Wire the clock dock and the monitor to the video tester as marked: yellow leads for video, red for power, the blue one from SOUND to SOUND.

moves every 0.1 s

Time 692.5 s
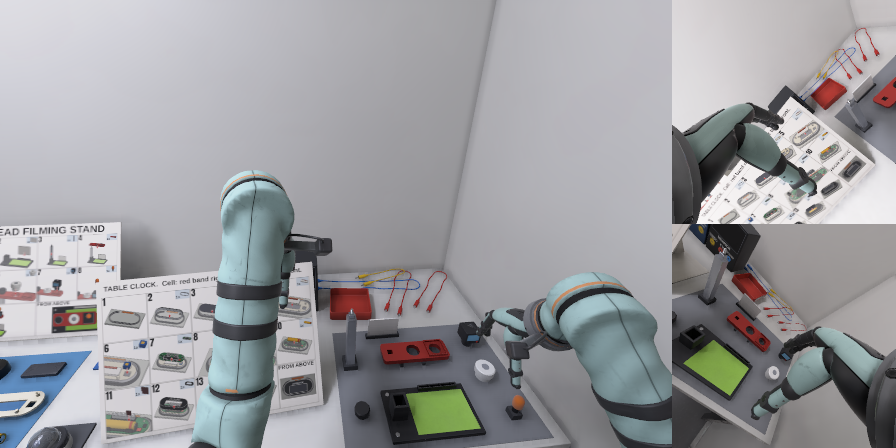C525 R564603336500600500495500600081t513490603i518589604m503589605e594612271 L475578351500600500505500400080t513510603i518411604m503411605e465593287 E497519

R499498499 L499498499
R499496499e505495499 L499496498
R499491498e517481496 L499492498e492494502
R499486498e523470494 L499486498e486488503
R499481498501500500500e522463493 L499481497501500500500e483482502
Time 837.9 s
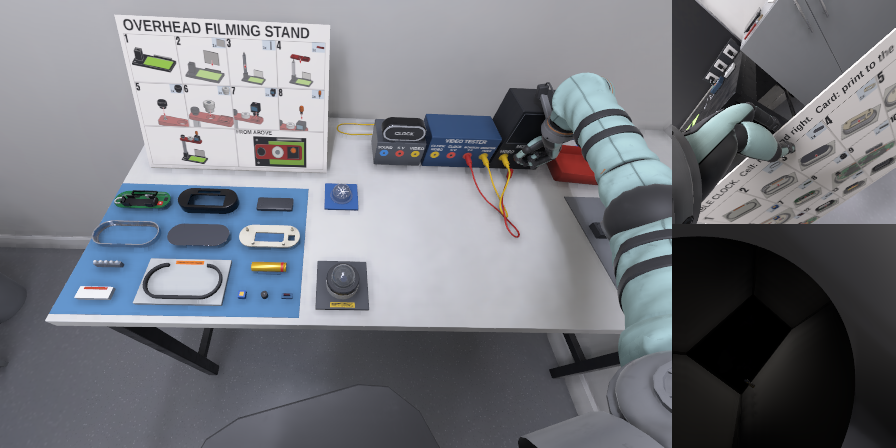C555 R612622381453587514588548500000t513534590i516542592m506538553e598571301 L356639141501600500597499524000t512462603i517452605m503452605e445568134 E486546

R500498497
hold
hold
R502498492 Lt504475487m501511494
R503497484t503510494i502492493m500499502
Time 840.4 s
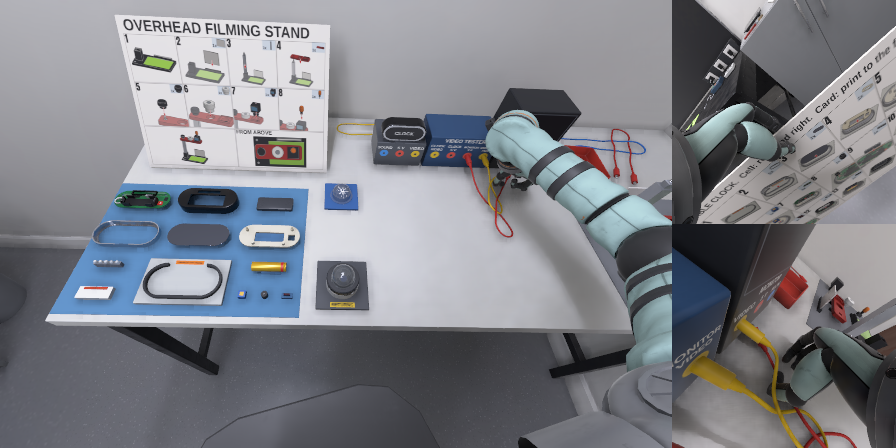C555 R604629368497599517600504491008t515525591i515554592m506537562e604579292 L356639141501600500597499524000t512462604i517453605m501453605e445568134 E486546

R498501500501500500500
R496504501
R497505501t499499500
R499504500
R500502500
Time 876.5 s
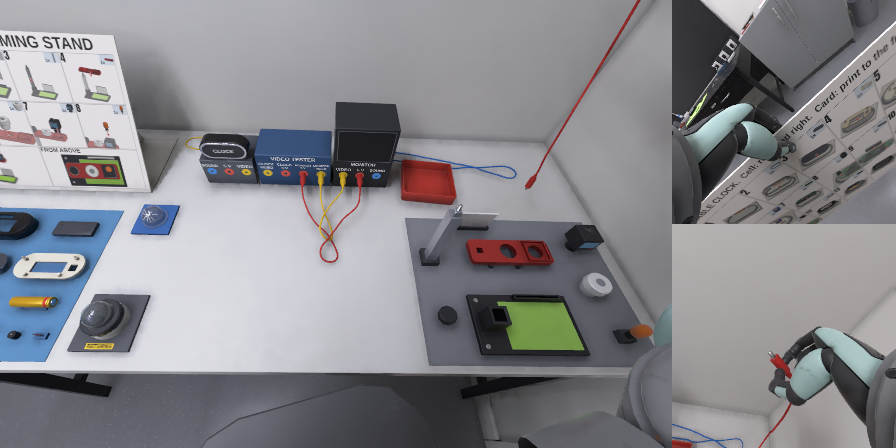C554 R577508362490590542536464586002t515529590i515548591m505538552e603540301 L355639142501600500597499524000t513462604i517452605m503452605e445568134 E486546

B502512500
R497498499 B503520500
B504528499
B504536499
B505543499
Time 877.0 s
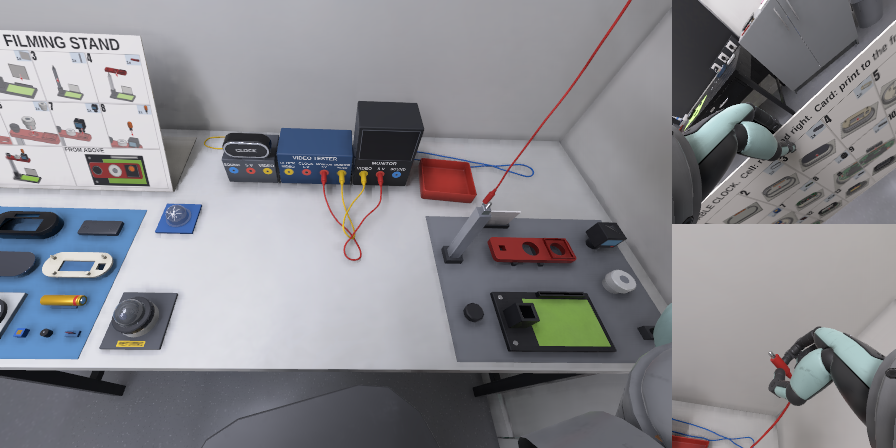C555 R576508362490590542536464586002t515529590i515548591m505538552e605540301 L355639141501600500597499524000t513462604i517452605m503452605e447568135 E486546

B507548499
B507553499
B508559499
B508563499
B509566499
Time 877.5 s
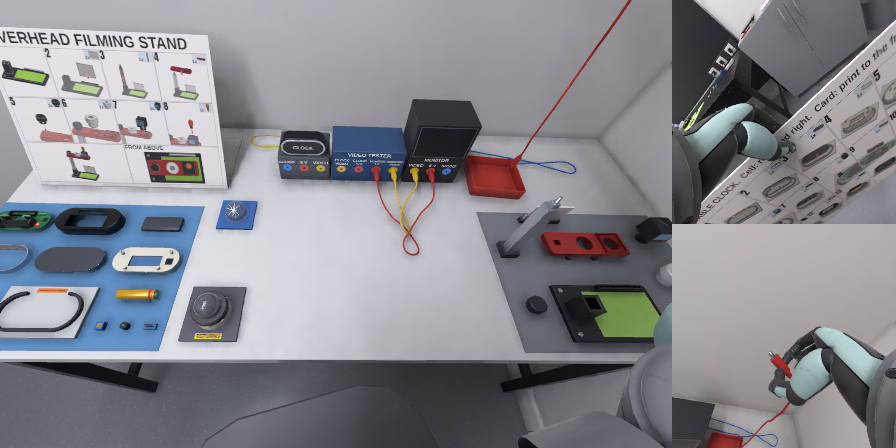C554 R577508362490590542536464586002t515529590i515548591m505538552e607540301 L355639141501600500597499524000t513462604i517452605m503452605e448568135 E486546

B509568499
B509569499
B509569499
B509569499
B509568499
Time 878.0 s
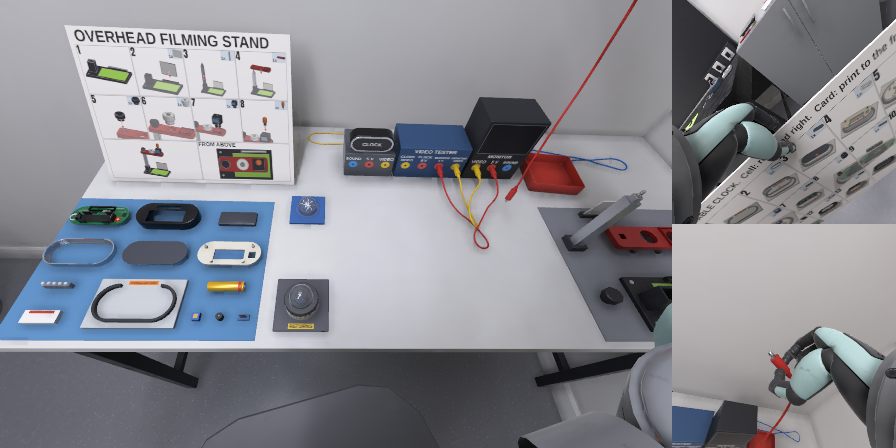C554 R577508362490590542536464586002t515529590i515548591m505538552e607540301 L356640142501600500597499524000t513462604i517452605m503452605e449568135 E486546

B509565499
B509562499
B508558499
B507553499
B506547499
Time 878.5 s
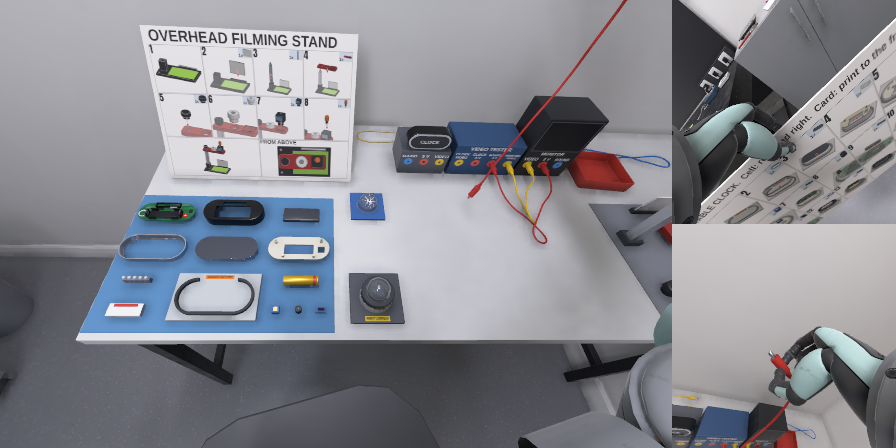C554 R577508362490590542536464586002t515529590i515548591m505538552e607540301 L356640142502600500597498524000t513462604i517452605m503452605e449568135 E486546

B506541499
B505535499
B504528499
B502520500
B501512500
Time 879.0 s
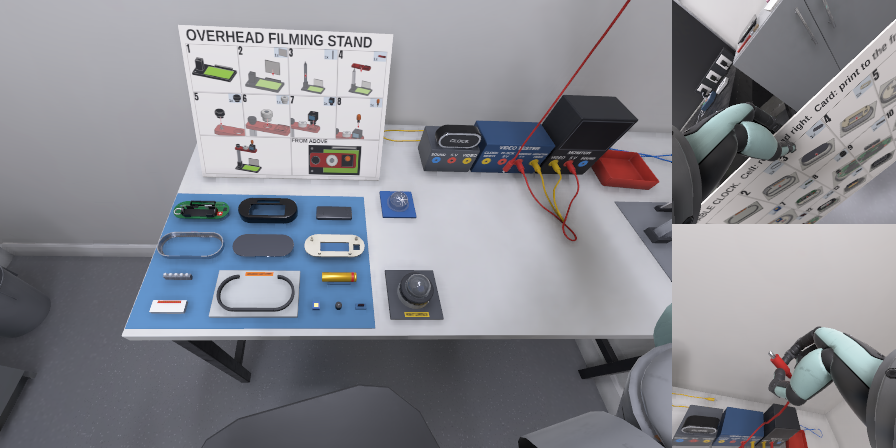C554 R577508362490590542536464586002t515529590i515548591m505538552e605540300 L356640142502600500597498524000t513462604i517452605m503452605e447568134 E486546

hold
hold
hold
hold
hold
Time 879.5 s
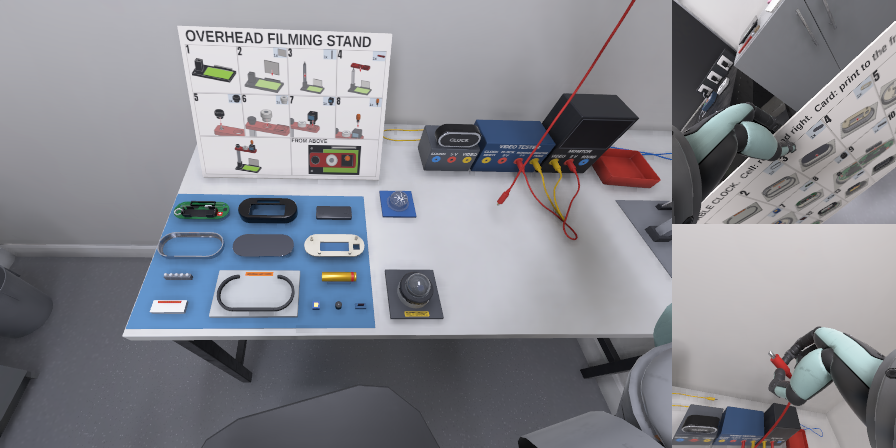C554 R577508362490590542536464586002t515529590i515548591m505538552e603540300 L355639141501600500597499524000t513462604i517452605m503452605e445568134 E486546

Lt504474485m500509496
hold
hold
hold
hold
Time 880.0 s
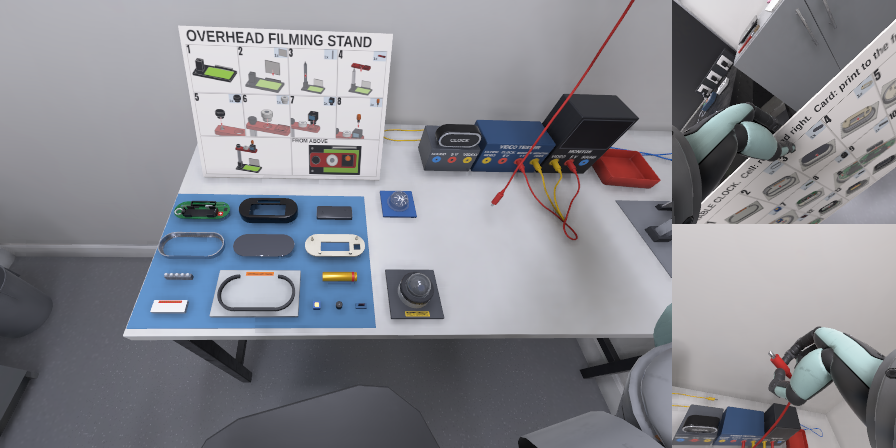C554 R577508362490590542536464586002t515529590i515548591m505538552e604540300 L356640142501600500597499524000t513462604i517452605m502452605e445568135 E486546

hold
hold
hold
hold
hold
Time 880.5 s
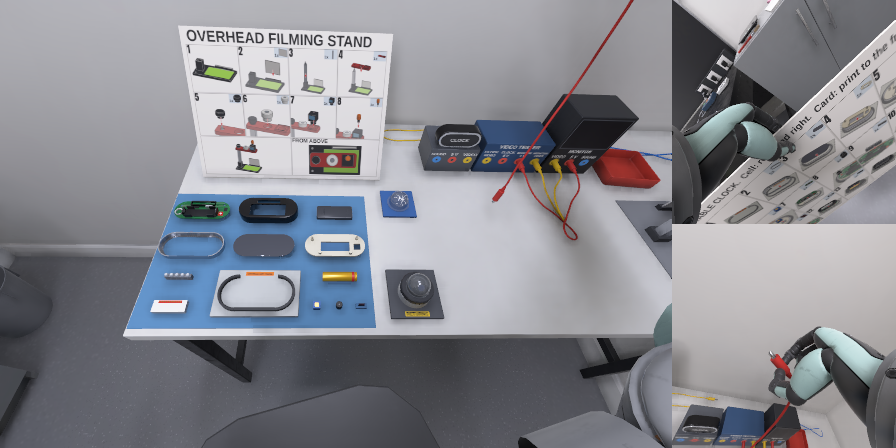C554 R577508362490590542536464586002t515529590i515548591m505538552e604540300 L356640142501600500597499524000t513462604i517452605m502452605e445568135 E486546

hold
hold
hold
hold
Ri501495498
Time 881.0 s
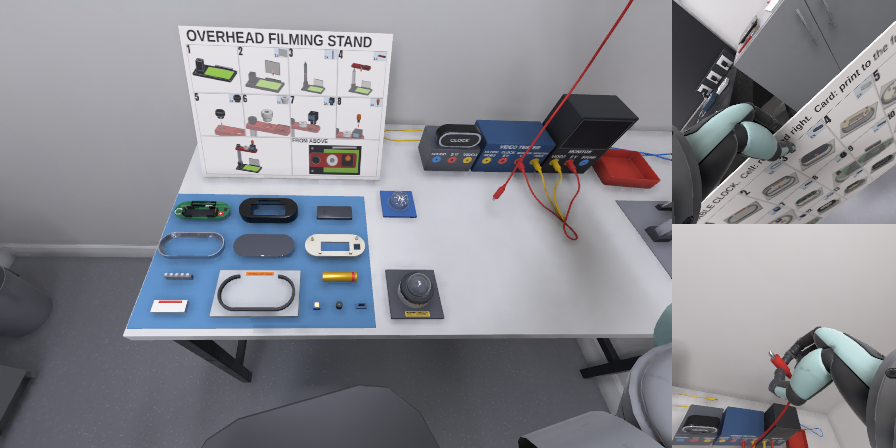C554 R577508362490590542536464586002t515529590i515548591m505538552e604540300 L356640142501600500597499524000t513462604i517452605m502452605e445568135 E486546

hold
hold
hold
hold
hold
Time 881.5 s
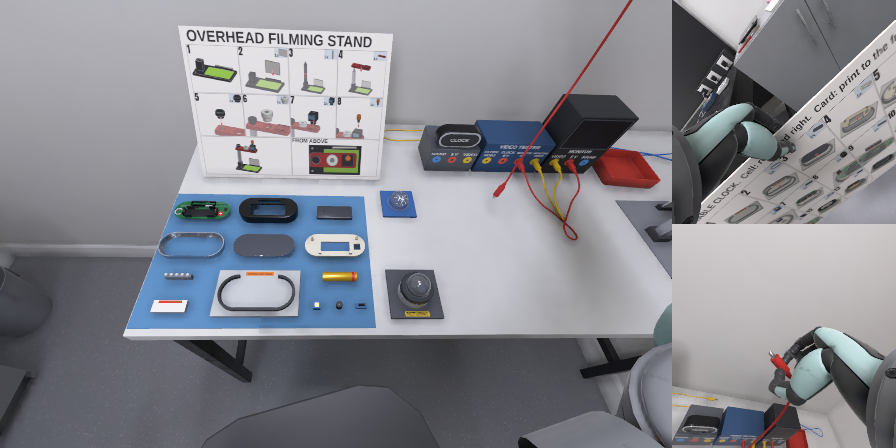C554 R577508362490590542536464586002t515529590i516548591m505538552e604540300 L356640142501600500597499524000t513462604i517452605m502452605e445568135 E486546

hold
hold
hold
hold
hold
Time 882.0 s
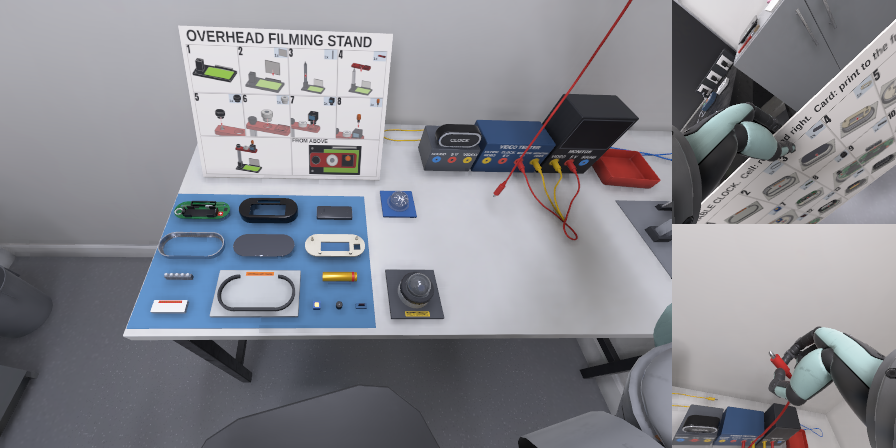C554 R577508362490590542536464586002t515529590i516548591m505538552e604540300 L356640142501600500597499524000t513462604i517452605m502452605e445568135 E486546

hold
hold
hold
hold
hold
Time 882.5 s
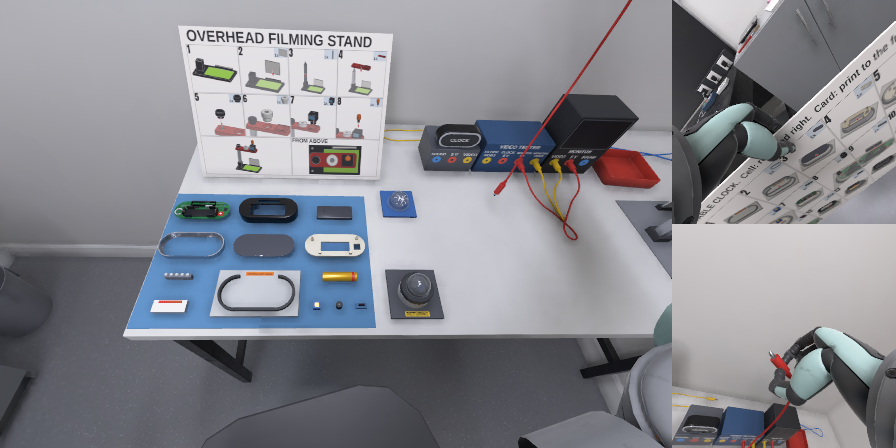C554 R577508362490590542536464586002t515529590i516548591m505538552e604540300 L356640142501600500597499524000t513462604i517452605m502452605e445568135 E486546

hold
hold
hold
hold
hold
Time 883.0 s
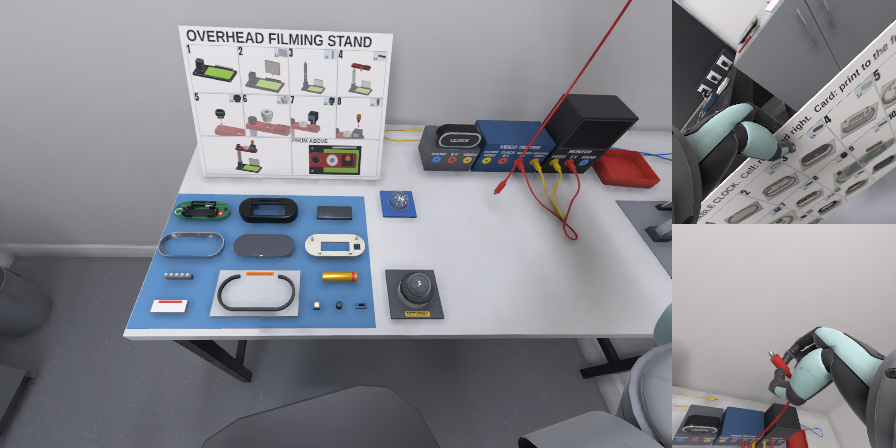C554 R577508362490590542536464586002t515529590i516548591m505538552e604540300 L356640142501600500597499524000t513462604i517452605m502452605e445568135 E486546

Lt503474485
hold
hold
hold
hold
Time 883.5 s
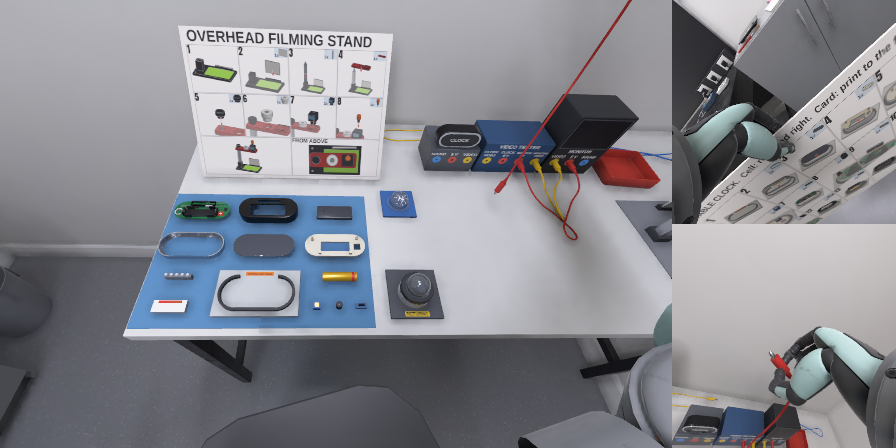C554 R577508362490590542536464586002t515529590i516548591m505538552e604540300 L356640142501600500597499524000t512462603i517452605m502452605e445568135 E486546

hold
hold
hold
hold
hold
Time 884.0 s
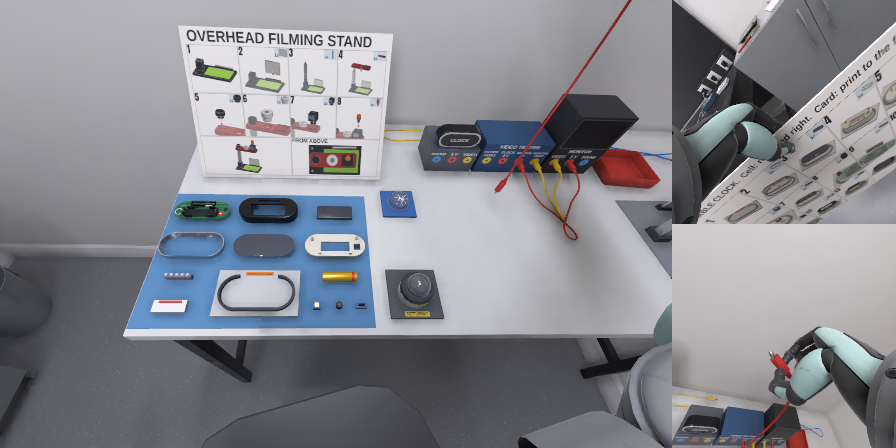C554 R577508362490590542536464586002t515529590i516548591m505538552e604540300 L356640142501600500597499524000t512462603i517452605m502452605e445568135 E486546

R499507494499502500500
R497515488498505500500
R496522482498507500500
R497527478497508500500
R501530476496510501500e522496472
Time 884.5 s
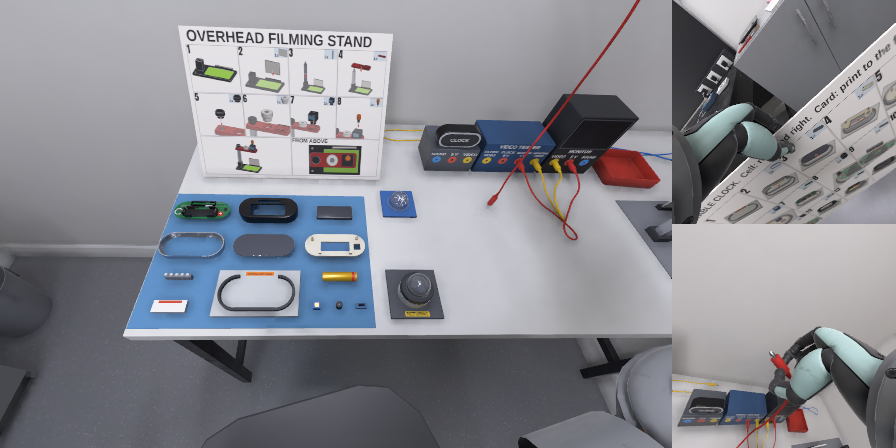C554 R575519353495591540546466582002t515529590i516548591m505538552e612540292 L356640141501600500597499524000t512462603i517452605m502452605e445568134 E486546

R507532476496511501500e521497470
R514534477496510501500e520502469
R519533478495509501500e518508471
R523531480495509501500e515516476 Lm502510495
R525531482496510501500e513517476
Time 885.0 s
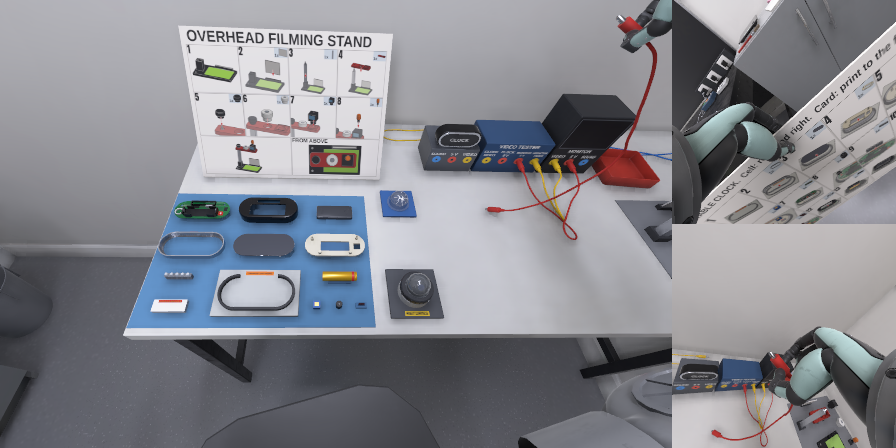C554 R585538342500594535561472574002t515529590i516548591m505538552e621545277 L356640142501600500597499524000t512462603i517452605m503452605e445568135 E486546

R525532486496510501500e513512474
R524534490495511501500e511509475
R519537498495513501500e507503483
R514538506495514501500
R510540513495514502500 Lt504475486m500511494
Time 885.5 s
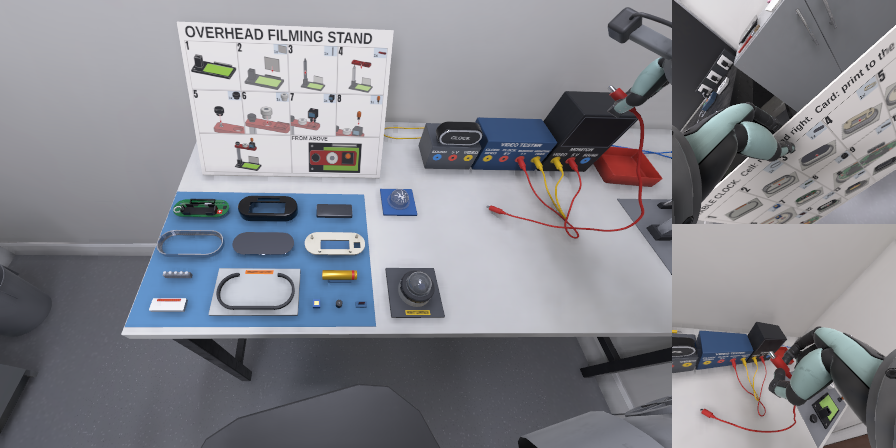C555 R595558339504596527577480560002t515529590i516548591m505538552e626549267 L356639141501600500597499524000t512462604i517452605m504452605e445567134 E486546

R507540517496514502500e498491507
R507540519496514502500e495490513
R507539519497514503500e494493515
R506539518497514504500e492508519 Le500499500
R505538519497514504500e491524522
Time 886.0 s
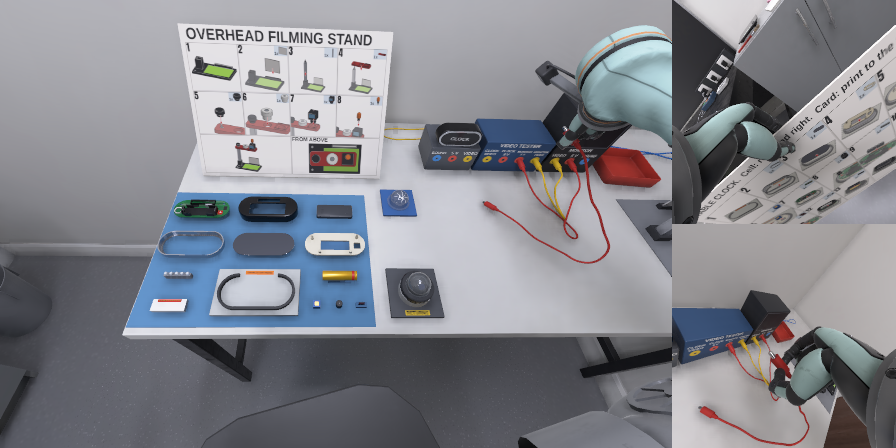C554 R599581349505598518592488538002t515529590i516548591m505538552e623547274 L356639141501600500597499524000t512462604i517452605m504452605e445568135 E486546

R505538519498513504500e489530521
R505541518498513504500e487534520
R504540518498513504500
R504540519498513503500
R504538520499512503500
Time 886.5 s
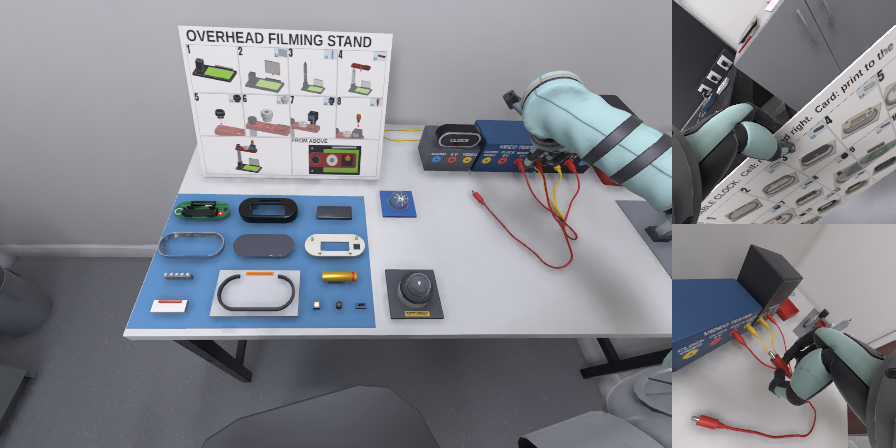C554 R602604359503599512599496513002t515529590i516548591m505538552e616564285 L356640142501600500597499524000t512462604i517452605m504452605e445568135 E486546

R503537521499510503500
R501534522500507502500e476530516
R500531522500505502500e475526515
R499525520500503501500e479517514
R499518517501502500500
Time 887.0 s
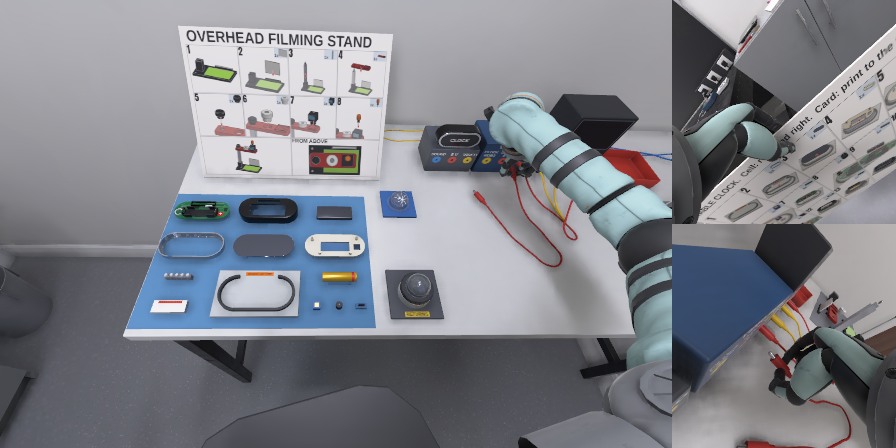C554 R603622370500600510600499502002t515529590i516548591m505538552e604577294 L356639141501600500597499524000t512462604i517452605m504452605e445568134 E486546

R499509510
R499501503 Lt505475485
hold
hold
hold
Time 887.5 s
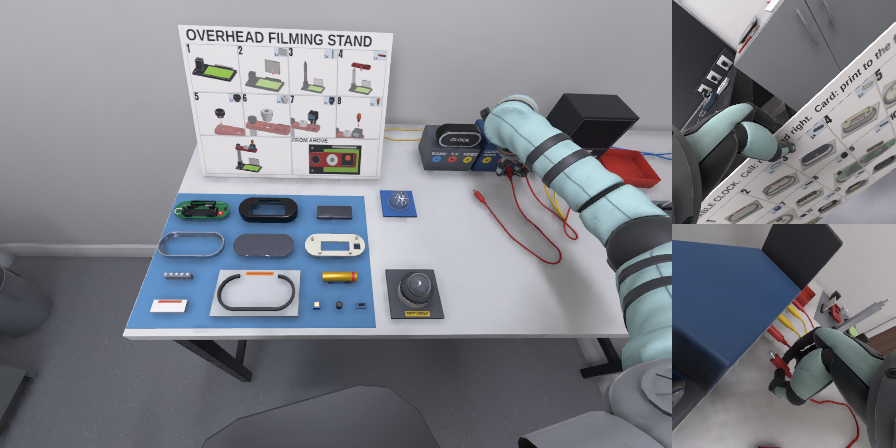C554 R603623372501599511600499501002t515529590i516548591m505538552e601578295 L356639141501600500597499524000t513462603i517452605m504452605e445568134 E486546

hold
R499499500
hold
R499498500
hold
hold
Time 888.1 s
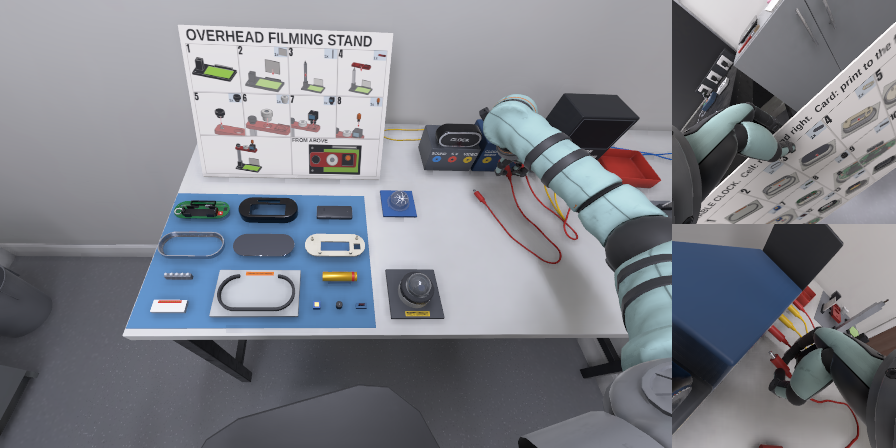C555 R603623372501599511600499501002t515529590i516548591m505538552e601578296 L356639141501600500597499524000t513462603i517452605m504452605e445568134 E486546

hold
R501499501499500500500
R502500503496500500500
R502501505494501500500
R502501505494501500500
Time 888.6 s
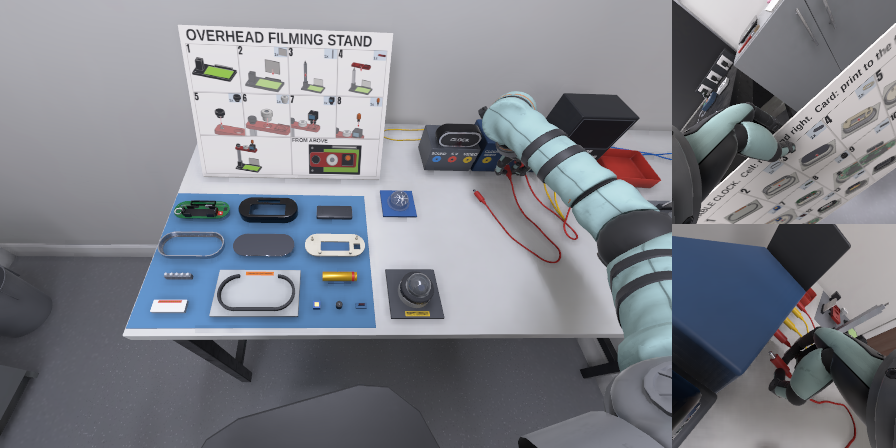C554 R603624374501600506600499501002t515529590i516548591m505538552e598578298 L356639141501600500597499524000t513462603i517452605m504452605e445568134 E486546

R501501505495501500500
R501499504
R500498504
R500498504
R500498504
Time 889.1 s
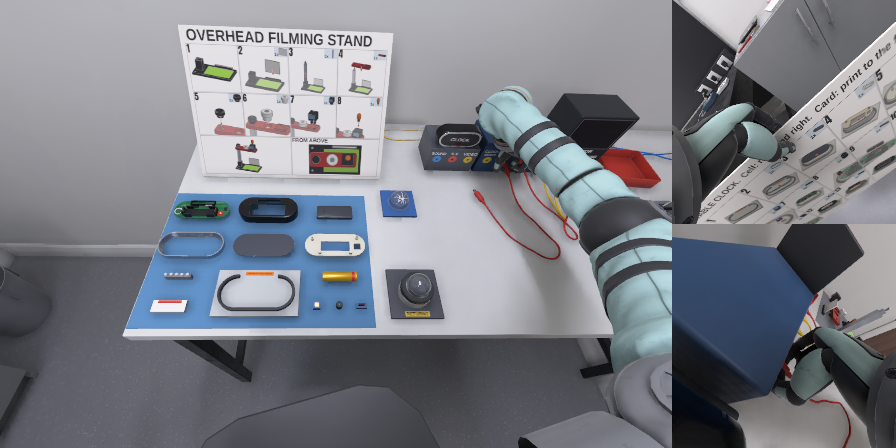C555 R604624376501600501600499500002t515529590i516548591m505538552e594577302 L356639141501600500597499524000t513462603i517452605m504452605e445568134 E486546

R500498504
R500499503
hold
hold
R500498503
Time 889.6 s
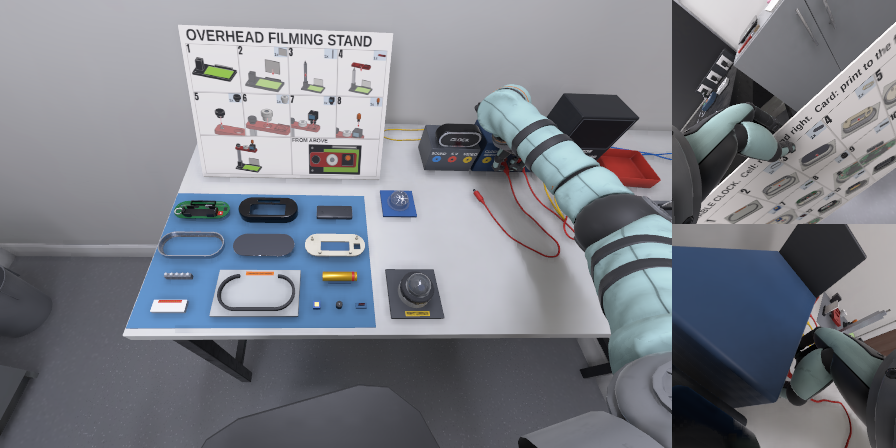C554 R604624378501600501600499500002t514529590i516548591m505538552e592577303 L356639141501600500597499524000t513462603i517452605m504452605e445568134 E486546

R500498506t503509496i502490494m500500501
R499498507t503514493i503486491
R499498506
R499498508t504514493i503486491
R500499508
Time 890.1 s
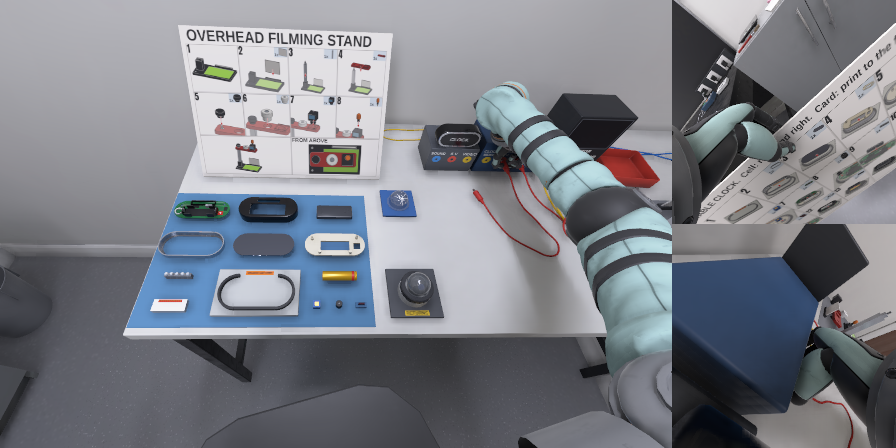C554 R604624381501600501600499500000t512531589i516547591m505538553e589576306 L356640142501600500597499524000t513462603i517452605m504452605e445568135 E486546

R499499507
R499499506t505513493
R499499503
R499499501
R499500499
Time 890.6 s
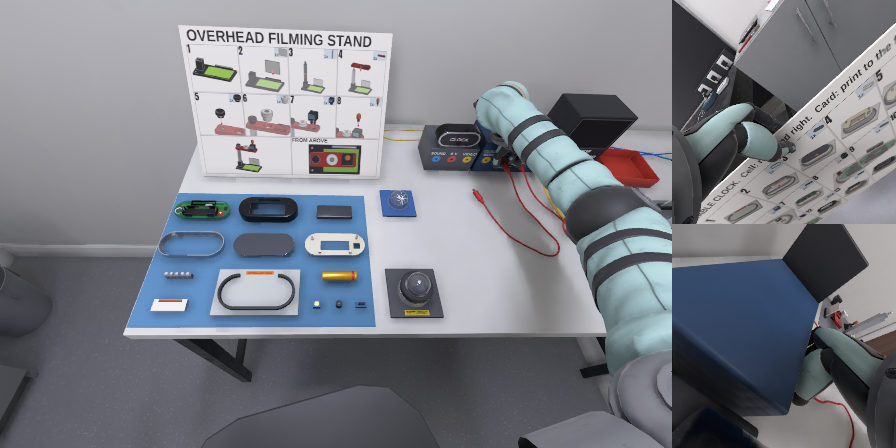C554 R604624381501600502600499500000t511531589i516547591m505538553e590576306 L356639142501600500597499524000t513462603i517452605m504452605e445568135 E486546

R499499498
R499499499
hold
hold
R499499500503500500500t503511494i502488493m500500499
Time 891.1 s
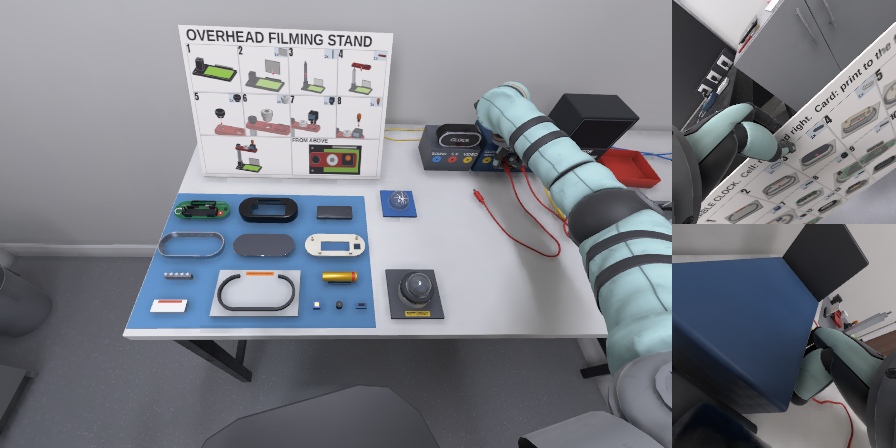C554 R604624380501600501600499500000t513531589i516547591m505538553e590576305 L356639141501600500597499524000t513462603i517452605m504452605e445568134 E486546

R499498500506500500500t503510495i502489494
R499498499508500500500t503509496i502490494
R499498499508500500500t502508496i501491494
R500498499508499501500t502507497
R500498500508499501500i502491495
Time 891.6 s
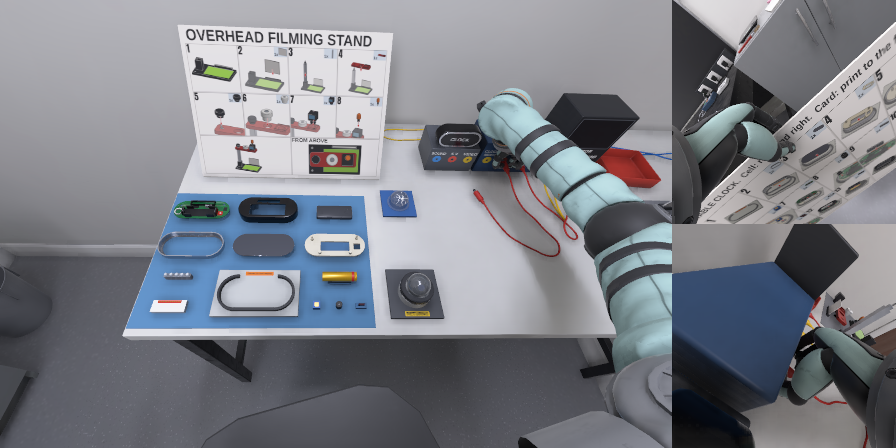C555 R603624380500599515600500500000t513530589i517547592m505538552e596578300 L356639141501600500597499524000t513462603i517452605m504452605e445568134 E486546

R500498500508500500500i501491495 Lt505475486
R499498500507500500500i499492495
R499498500504500500500t501507497
Rt501506497
hold
